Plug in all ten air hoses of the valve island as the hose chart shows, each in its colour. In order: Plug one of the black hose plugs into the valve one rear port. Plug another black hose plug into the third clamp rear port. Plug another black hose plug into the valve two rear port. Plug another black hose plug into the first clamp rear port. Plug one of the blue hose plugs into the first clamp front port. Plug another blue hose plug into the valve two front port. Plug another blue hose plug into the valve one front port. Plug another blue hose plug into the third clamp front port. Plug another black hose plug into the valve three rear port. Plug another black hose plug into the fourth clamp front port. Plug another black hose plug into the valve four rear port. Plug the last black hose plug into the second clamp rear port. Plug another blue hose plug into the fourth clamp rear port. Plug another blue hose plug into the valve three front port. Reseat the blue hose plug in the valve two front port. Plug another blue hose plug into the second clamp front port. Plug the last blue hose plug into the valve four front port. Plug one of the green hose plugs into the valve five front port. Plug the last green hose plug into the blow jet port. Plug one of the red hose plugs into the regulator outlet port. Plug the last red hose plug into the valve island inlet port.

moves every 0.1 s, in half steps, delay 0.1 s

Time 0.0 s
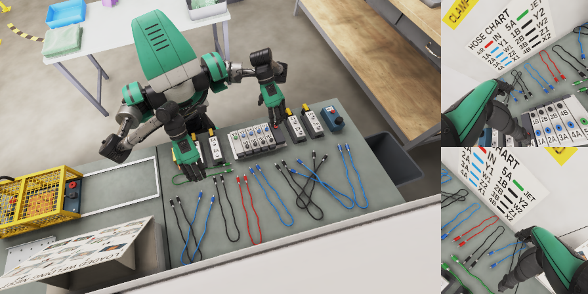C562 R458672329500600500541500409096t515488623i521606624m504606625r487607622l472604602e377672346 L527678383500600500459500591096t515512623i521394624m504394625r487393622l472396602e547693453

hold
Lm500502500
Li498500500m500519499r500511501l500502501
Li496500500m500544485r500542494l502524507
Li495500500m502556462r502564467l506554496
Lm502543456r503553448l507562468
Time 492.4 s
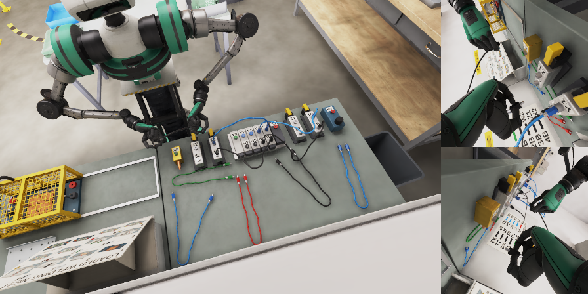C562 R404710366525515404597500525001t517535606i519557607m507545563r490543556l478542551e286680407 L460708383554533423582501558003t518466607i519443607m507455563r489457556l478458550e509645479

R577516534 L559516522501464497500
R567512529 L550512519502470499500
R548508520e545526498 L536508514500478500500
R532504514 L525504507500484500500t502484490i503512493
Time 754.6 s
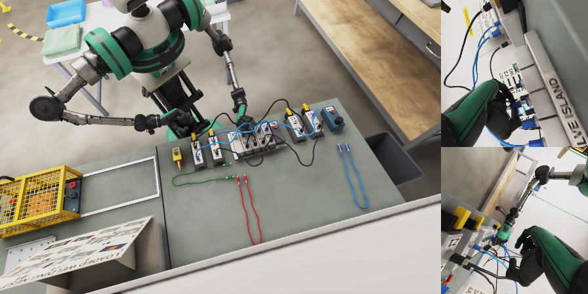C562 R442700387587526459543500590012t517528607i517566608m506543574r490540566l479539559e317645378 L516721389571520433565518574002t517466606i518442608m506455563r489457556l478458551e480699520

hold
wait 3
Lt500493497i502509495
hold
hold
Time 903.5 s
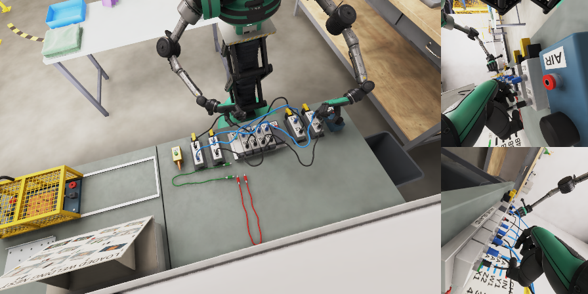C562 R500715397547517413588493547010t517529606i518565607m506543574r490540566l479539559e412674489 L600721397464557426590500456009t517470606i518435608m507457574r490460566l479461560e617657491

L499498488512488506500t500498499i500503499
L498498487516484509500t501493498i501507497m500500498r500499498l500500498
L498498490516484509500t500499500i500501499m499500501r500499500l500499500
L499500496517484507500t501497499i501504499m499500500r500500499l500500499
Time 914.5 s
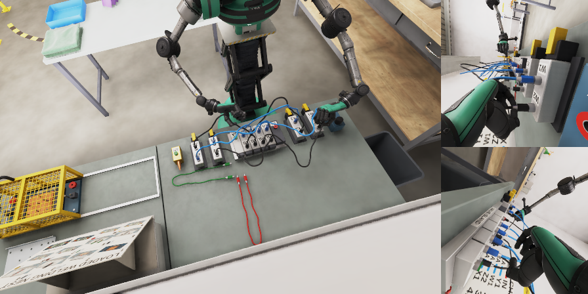C562 R499715397547517413588493547010t517529606i518565607m506543574r490540566l479539559e412674489 L595723393470570435595525483000t514464607i520449605m506454563r490456555l478458550e612659488

L502528506
hold
hold
hold
L502520506t506481489i503513493m500501501r500501501l500500501
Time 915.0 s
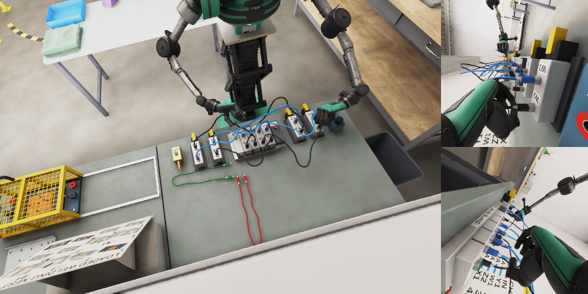C562 R499715397547517413588493547010t517529606i518565607m506543574r490540566l479539559e412674489 L595723393470570435595525483000t514464607i520449605m506454563r490456555l478458550e612659487

L502512506t505489494i501504498m500501504r500500503
L502506506t504499498i499494502m500502508r500502505l501502505
L502502506t504502499i499490502m500501509r500502506l501502508
L499498506t504503499i498490502m500501509r500502505l501502507
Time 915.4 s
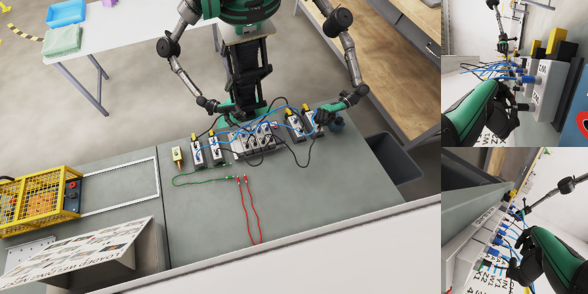C562 R500716396547517413588493547010t517529606i518565607m506543574r490540566l479539559e412674489 L595723393470571436595525483000t514465607i519444607m506457569r490458560l479460555e614658489

L502498506t505503499i499494501m500501507
L504496509i500499501m500499507r500500502
L505498511m499498505r500500502l500500501
L509498513i500501500r500500502
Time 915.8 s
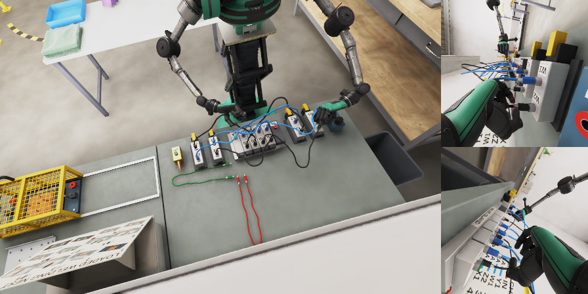C562 R500715397547517413588493547010t517529606i518565607m506543574r490540566l479539559e412674489 L596722394470571436595525483005t519468606i518439608m506457576r490459564l479461559e616658491

L516496513t499499500
L522492514r500501501
L530488516m500500498
L537478515
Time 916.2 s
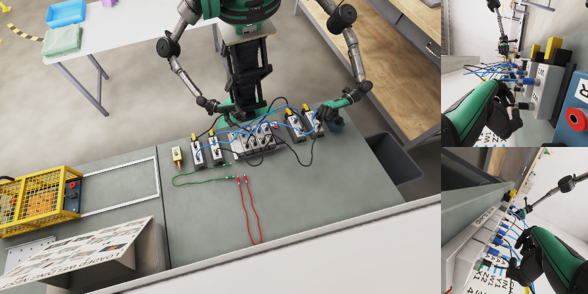C562 R499715396547517413588493547010t517529606i518565607m506543574r490540566l479539559e412674489 L600720397470571436595525483005t518467606i518439608m506456577r490460566l479461560e619657494

L545468512t499500500
L550456509m500501498
L549452507
L533466506
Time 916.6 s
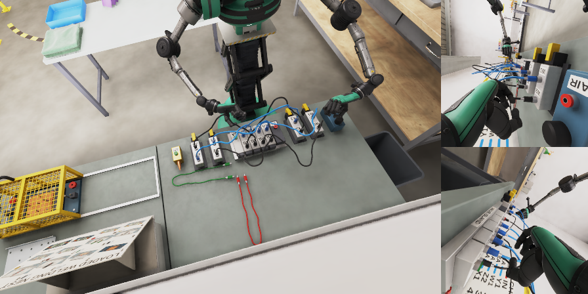C562 R499715396547517413588493547010t517529606i518565607m506543574r490540566l479539559e412674489 L610713399470571436595525483004t517467606i518439608m506456575r490460566l479461560e623653496

hold
hold
hold
hold
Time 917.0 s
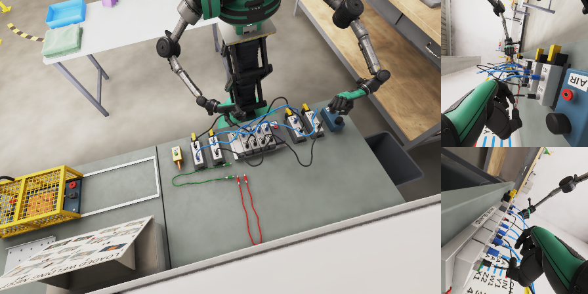C562 R499715396547517413588493547010t517529606i518565607m506543574r490540566l479539559e412674489 L611711399470571436595525483004t517467606i518439608m506457574r490460566l479461560e624652496

hold
R507486503504502499500t500499500i499501500 L501498502497492499500t500505501i499495500
R512472506507504500500 L502496503494484499500
R518456509512506496500 L506494508490476500500t500504500
R522450511515508494500 L506490508487470499500
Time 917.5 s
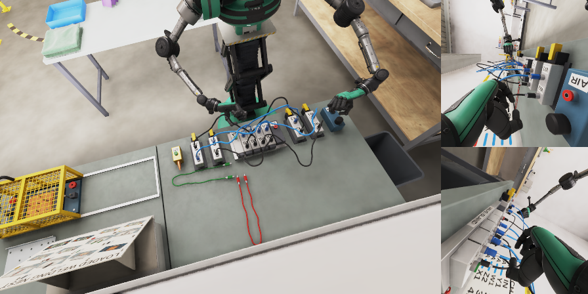C562 R501712397545520413589491545011t517528606i517566608m506543574r490540566l479539559e410672489 L612711399475570433597524489010t517471607i518435608m506457574r490460566l479461560e629653503

R521450512518510495500 L504488509486464500500
R518458512519510496500 L504486509486464500500
R514466510520510498500 L504486509486464500500
R511472509520510501500 L503486508484466499500
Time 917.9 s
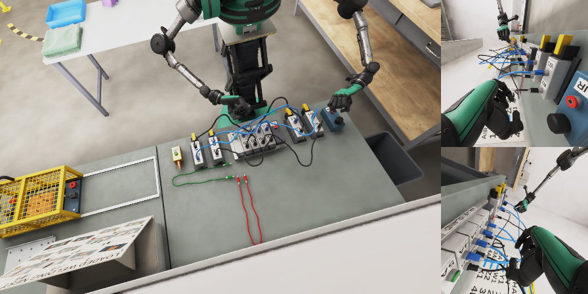C562 R505703399540530413591483537011t517528606i517566608m506543574r490540566l479539559e406665486 L614708401493563423597523510011t517472606i517434608m506457574r490460566l479461560e635652517

R507478510520510501500 L500486507486466497500
R506484508519510499500 L500484507487464499500
R503490505520510501500 L499482506486464500500
R501494502520510501500 L499482506486466500500
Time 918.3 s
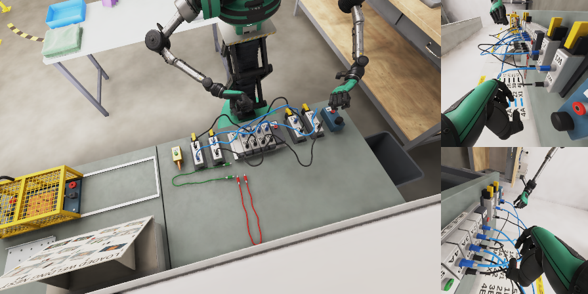C562 R506700401534542416594479527011t517528606i517566608m506543574r490540566l479539559e403658482 L614705402513556418592524532011t517472606i517434608m506457574r490460566l479461560e637653527

R497496499521510502500 L498482504486466497500
R497498499521510502500 L496480505486464497500
R498496497518510502500 L495480506486464500500
R499496498520512501500 L496480505486464500500
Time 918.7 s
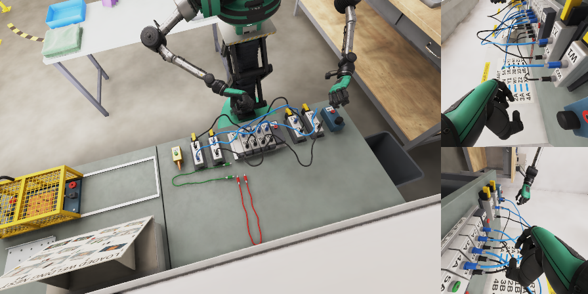C562 R506700401527554420596477517011t517528606i517566608m506543574r490540566l479539559e402650477 L615701403534548419582527550011t517472606i517434608m506457574r490460566l479461560e634662534

R501494497521512502500 L498478504486464497500
R503490493521510502500 L497476502488466496500
R502486489520510501500 L497474502497472499500
R504482488520510501500 L494472502508480504500
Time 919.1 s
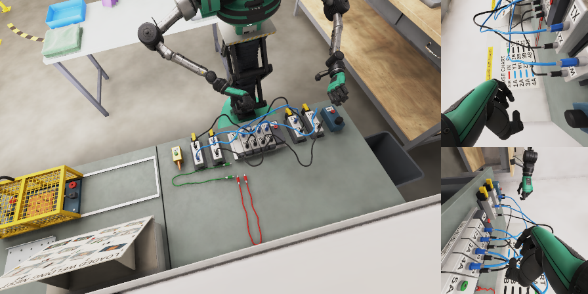C562 R506699400521565427597476507011t517528606i517566608m506543574r490540566l479539559e403644471 L615696404553541426568532566011t517472606i517434608m506457574r490460566l479461560e627672537

R506476488521510502500 L494464502522490507500
R509470489521508502500 L493464505531496510500
R514458493521506502500 L496460508537498511500
R520448498520504501500 L492460510537500511500
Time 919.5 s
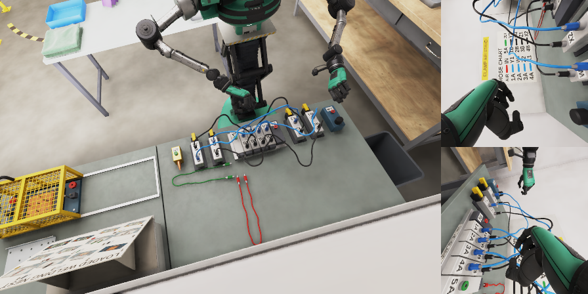C562 R507694398515575436597477497011t517528606i517566608m506543574r490540566l479539559e405637466 L614690405555555437562524575011t517472606i517434608m506457574r490460566l479461560e635660531

R524442503522502500500 L491456508537500511500
R527446508523500501500 L490454510538500513500
R527448515521496502500 L490452510538500513500
R529452524521494502500 L489452508538500513500
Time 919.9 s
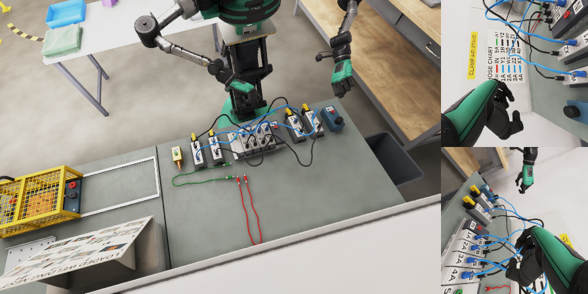C562 R511684399514584447598479493011t517528606i517566608m506543574r490540566l479539559e408632462 L612682408551572453560509579011t517472606i517434608m506457574r490460566l479461560e638650524

R526454531522492504500 L487456506538500513500
R523458533522492504500 L487458506537500511500
R520464532521492505500e511480485 L489462505537500511500
R516472530521492505500 L489464505535502512500
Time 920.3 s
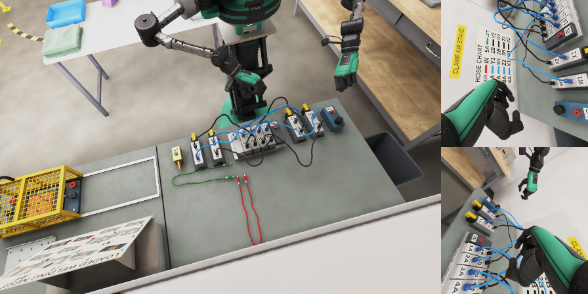C562 R516675406514591460598483495011t517528606i517566608m506543574r490540566l479539559e410628459 L610674410545586474560493579011t517472606i517434608m506457574r490460566l479461560e636647514

R515478529522492507500 L489468505531508513500
R514480527522492507500 L489468505526516513500
R512482524520492508500 L487472506522524514500
R509482520519492506500 L486474505517528515500
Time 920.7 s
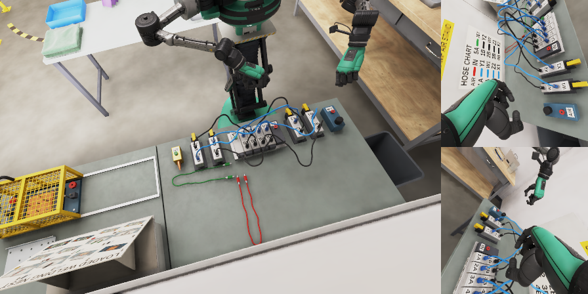C562 R519671412512596475599488499011t517528606i517566608m506543574r490540566l479539559e413626456 L607668412535593489567483572011t517472606i517434608m506457574r490460566l479461560e633645506

R510482518522492507500 L485476503517530515500
R510480515522492507500 L482476503517530515500
R510478510522494507500 L481476501516530516500
R510478508522494507500 L481478501516530516500
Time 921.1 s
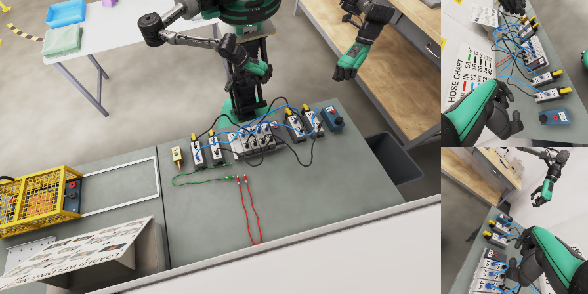C562 R521667416508599489600492503011t517528606i517566608m506543574r490540566l479539559e418625452 L603663413524597494583483554011t517472606i517434608m506457574r490460566l479461560e630643499

R512478506521494505500 L481478501517530515500
R512476506521492505500 L478480500517530515500
R512476506522494507500 L477482499517530515500
R512474506522492507500 L477482499517530515500
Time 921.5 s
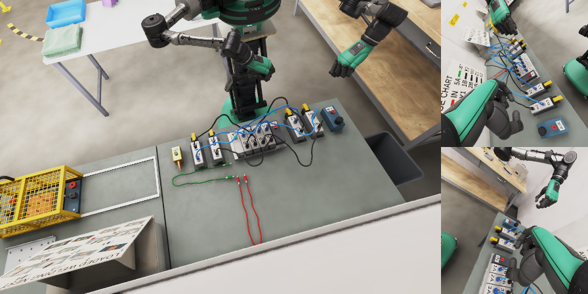C562 R523663418504600504600496507011t517528606i517566608m506543574r490540566l479539559e424624448 L599659413513599501593488533011t517472606i517434608m506457574r490460566l479461560e625640491

R513474505521492505500e535486480 L478484496517530515500
R513474505521492505500 L477484494517528515500
R512474504518494505500 L478486496516526513500
R511482505515496504500 L479496498514522510500e470478467
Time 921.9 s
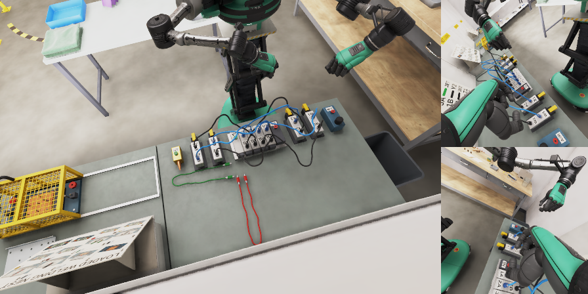C562 R526657419499598518599499512011t517528606i517566608m506543574r490540566l479539559e430621444 L594655412503599512599495512011t517472606i517434608m506457574r490460566l479461560e617635482

R509482503511496502500e524496488 L484494499508516509500
R507488503509498503500 L492494498506510505500e484488484
Re508486497 L494490499502506503500
R499504503501500502500
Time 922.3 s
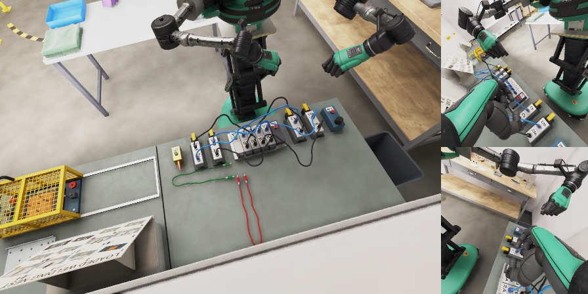C562 R527654420497597526599500514011t517528606i517566608m506543574r490540566l479539559e434621443 L591654412499598517600500501011t517472606i517434608m506457574r490460566l479461560e613632479

hold
hold
hold
hold
